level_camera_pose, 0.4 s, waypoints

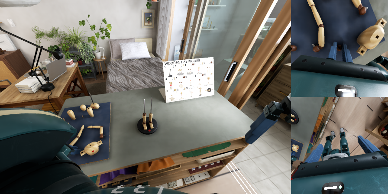R 268 207 99, 0 100 0, 85 0 -52, 110. L -337 545 269, 21 91 37, 86 1 -51, 18. Base. Head 31 38. Camera 570, 0 62 78, 100 0 0
R567552275500600500585500448110 L416636317521591537586501449018 B500500500 E500500

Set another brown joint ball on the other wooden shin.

L418629322519591537587501451013
